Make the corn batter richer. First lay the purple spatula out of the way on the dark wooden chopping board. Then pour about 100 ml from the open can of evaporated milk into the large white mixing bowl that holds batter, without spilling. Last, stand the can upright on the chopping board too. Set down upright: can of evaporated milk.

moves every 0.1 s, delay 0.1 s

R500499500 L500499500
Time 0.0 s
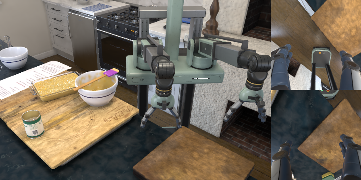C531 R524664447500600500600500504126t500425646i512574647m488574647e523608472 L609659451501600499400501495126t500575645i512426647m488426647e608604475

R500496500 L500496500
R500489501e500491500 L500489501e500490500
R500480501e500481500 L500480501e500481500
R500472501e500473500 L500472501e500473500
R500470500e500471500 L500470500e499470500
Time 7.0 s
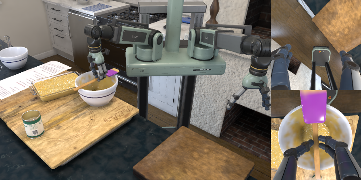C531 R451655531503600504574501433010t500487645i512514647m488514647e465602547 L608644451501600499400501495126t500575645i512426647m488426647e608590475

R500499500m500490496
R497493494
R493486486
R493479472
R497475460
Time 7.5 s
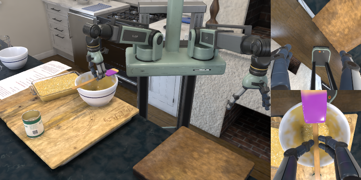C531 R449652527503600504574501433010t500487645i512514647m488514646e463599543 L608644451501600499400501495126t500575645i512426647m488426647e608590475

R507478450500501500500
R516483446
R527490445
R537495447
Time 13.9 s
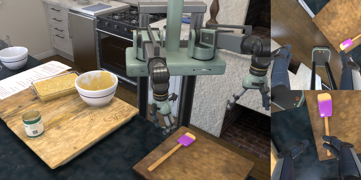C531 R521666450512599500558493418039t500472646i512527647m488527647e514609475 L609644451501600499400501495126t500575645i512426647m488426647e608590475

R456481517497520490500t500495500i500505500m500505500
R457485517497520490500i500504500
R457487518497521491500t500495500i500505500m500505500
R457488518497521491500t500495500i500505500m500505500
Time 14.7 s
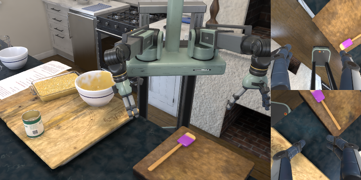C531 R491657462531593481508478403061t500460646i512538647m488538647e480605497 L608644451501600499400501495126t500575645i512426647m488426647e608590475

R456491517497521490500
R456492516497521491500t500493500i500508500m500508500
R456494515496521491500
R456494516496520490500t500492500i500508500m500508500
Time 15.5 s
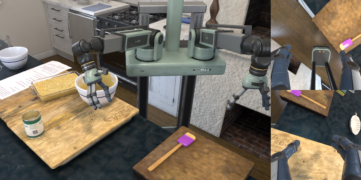C531 R459653473537582456455474415091t500446646i512553647m488553647e452607519 L608644451501600499400501495126t500575645i512426647m488426647e608590475

R454501514497521491500
R454500514497521491500t500495500i500505500m500505500
R454500513497520491500
R455501513496520490500
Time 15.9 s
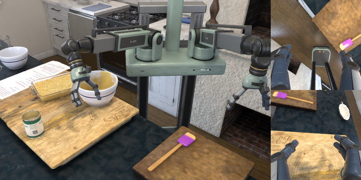C531 R443653477533576444432478430101t500440646i512559647m488559647e440610529 L608644451501600499400501495126t500575645i512426647m488426647e608590475

R456503513496520490500
R456504513496521490500
R456504512497521491500
R455505511497521491500
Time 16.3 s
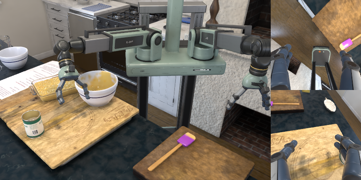C531 R427655481527569433415485450103t500440646i512559647m488559647e430615538 L608644451501600499400501495126t500575645i512426647m488426647e608590475

R455505511497521491500
R453506509497521490500
R449508506497520490500
R445512504497518492500
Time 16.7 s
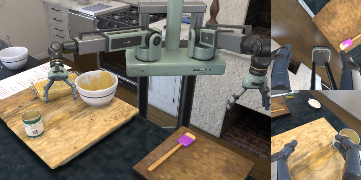C531 R410657485517564425404495473103t500440646i512559647m488559647e420619544 L608644451501600499400501495126t500575645i512426647m488426647e608590475

R442515504497514494500
R446518502498509496500
R452518497499505498500
R465518491
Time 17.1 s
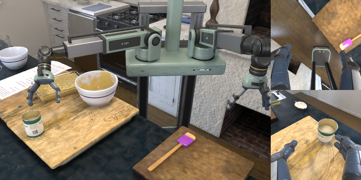C531 R390663485511561422401501486103t500440646i512559647m488559647e406626545 L608644451501600499400501495126t500575645i512426647m488426647e608590475

R478516488
R490510490
R497505495
hold
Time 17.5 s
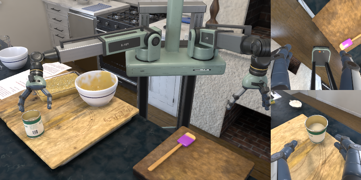C531 R384668482511561422401501487103t500440646i512559647m488559647e400629541 L608644451501600499400501495126t500575645i512426647m488426647e608590475

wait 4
R502498500
hold
hold
hold
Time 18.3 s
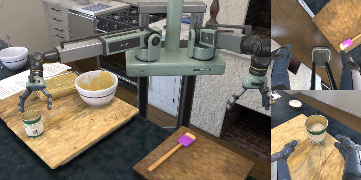C531 R384668482511561422401500487103t500440646i512559647m488559647e400629542 L608644451501600499400501495126t500575645i512426647m488426647e608590475

R500506489t500504500i500496500m500496500
R501513479t500506500
R502518469m500496500
R504519467i500496500m500496500
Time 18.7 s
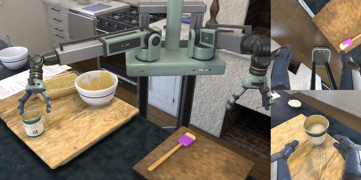C531 R385671476511561422401500487095t500444646i512556647m488556647e400632536 L608644451501600499400501495126t500575645i512426647m488426647e608590475

R504517470i500496500m500496500
R504514476t500507500i500491500m500490500
R502509485t500509500i500489500m500488500
R502505492t500509500i500489500m500488500
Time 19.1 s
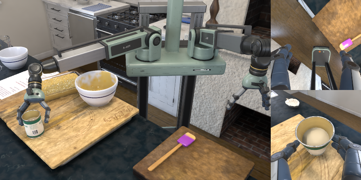C531 R385677467511561422401500487080t500450646i512548647m488547647e400637528 L608644451501600499400501495126t500575645i512426647m488426647e607590475

R501502497t500507500i500489500m500489500
Rt500505500i500495500m500495500
R501500499t500495500i500500499m500499500
Rt500503499i500495499m500494499
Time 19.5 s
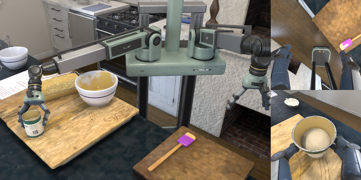C531 R385678466511561422401500487071t500454646i512542647m488541647e400638528 L608644451501600499400501495126t500575645i512426647m488426647e608590475

Rt500512499i500488499m500488499
Rt500519498i500484498m500484498
hold
R501497501t500522497i500481497m500480497
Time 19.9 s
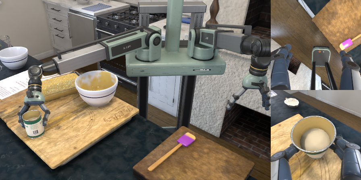C531 R386678466511561422401500487067t500455646i512539646m488539646e400638527 L608644451501600499400501495126t500575645i512426647m488426647e608590475

R500490501
R500480502
R503466503500498500500
R508457506500495500500
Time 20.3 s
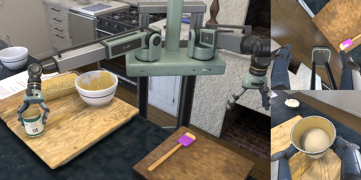C531 R386673466511562422401501486067t500455646i512538646m488538647e400634528 L608644451501600499400501495126t500575645i512426647m488426647e608590475

R514451513500489500500
R518453520500483500500
R520459524499479501500
R522467525497477503500
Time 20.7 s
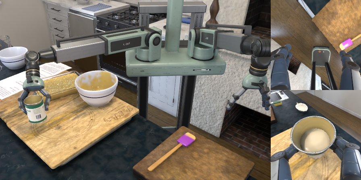C531 R391657472524562425405500470067t500455646i512538646m488538647e398621531 L608644451501600499400501495126t500575645i512426647m488426647e608590475

R524472525495477505500
R526477526494478506500
R526479527493479507500
R526482529493479508500
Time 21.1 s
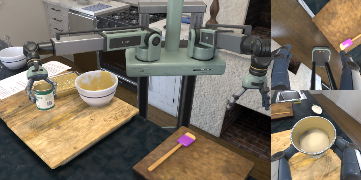C531 R400649481539559429416491446066t500455646i512538646m488538647e398615536 L608644451501600499400501495126t500575645i512426647m488426647e608590475

R525484529493479510500
R526485529493480510500
R527485528494480511500
R528487528494480511500
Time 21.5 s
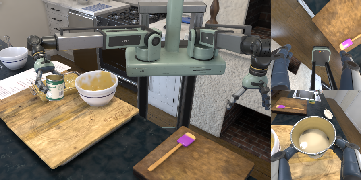C531 R409644491548559435434476429066t500455646i512538646m488538647e402611543 L608644451501600499400501495126t500575645i512426647m488426647e608590475

R528488528495480512500
R529488528495481513500
R532487530494483514500
R536487533493485514500
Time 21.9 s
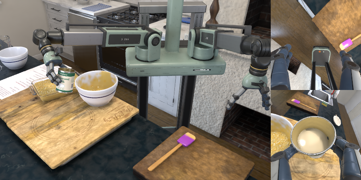C531 R420640501552563443456462418066t500455646i512538646m488538647e410606548 L608644451501600499400501495126t500575645i512426647m488426647e608590475

R538489536491489514500
R537493537490493513500
R531497532491497510500
R523501525492499507500
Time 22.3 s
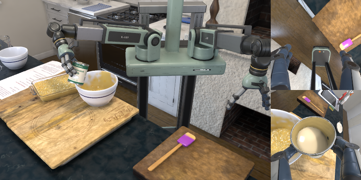C531 R432638513548565441472447420066t500455646i512538646m488538647e425604560 L608644451501600499400501495126t500575645i512426647m488426647e608590475

R513501514495499504500
R506500506
hold
hold
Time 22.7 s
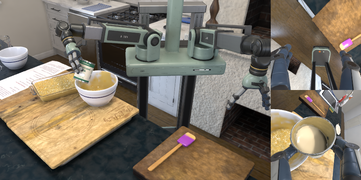C531 R435639516546564438474443422066t500455646i512538646m488538647e430605565 L608644451501600499400501495126t500575645i512426647m488426647e608590475

hold
hold
hold
hold
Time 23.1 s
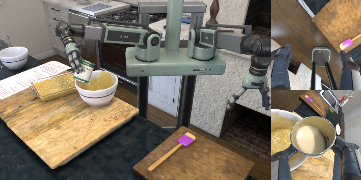C531 R435639516546564438474443422066t500455646i512538646m488538647e430605565 L608644451501600499400501495126t500575645i512426647m488426647e608590475

hold
hold
hold
hold
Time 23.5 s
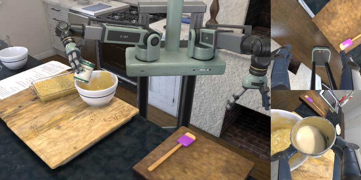C531 R435639516546564438474443422066t500455646i512538646m488538647e430605565 L608644451501600499400501495126t500575645i512426647m488426647e608590475

hold
hold
R501498500495499504500
R501498499490498509500
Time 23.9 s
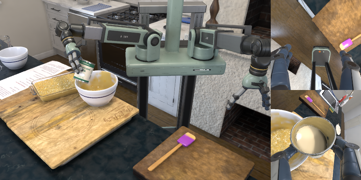C531 R435639516545563437475442423066t500455646i512538646m488538647e430605565 L608644451501600499400501495126t500575645i512426647m488426647e608590475

R502498498487497512500
R503498498486496513500
R503498498486496513500
R504497498486497512500
